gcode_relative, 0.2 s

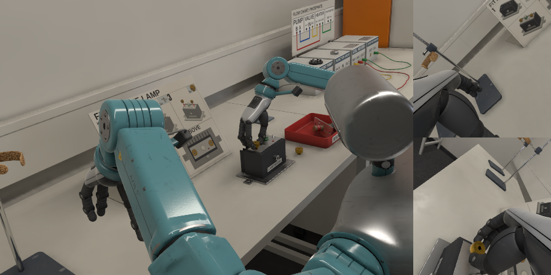R 573 -192 109, 0 -1 -100, 25 97 -1, 15, tips 16 33 123, 24 64 125, 6 62 124. L 429 398 232, 0 0 -100, -100 0 0, 96, tips 15 12 123, 21 -106 124, 4 -106 125. Base. Camera -79 705 603, 63 -67 -39, -75 -65 -10

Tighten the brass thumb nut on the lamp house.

T1 G91 G1 X-0.5 Y0.4 Z-0.4 A0.0 B0.3 C-22.7 S0.3
T1 M100 (thumb) -1.6 -2.7 2.6
T1 M100 (middle) 0.2 0.4 1.2
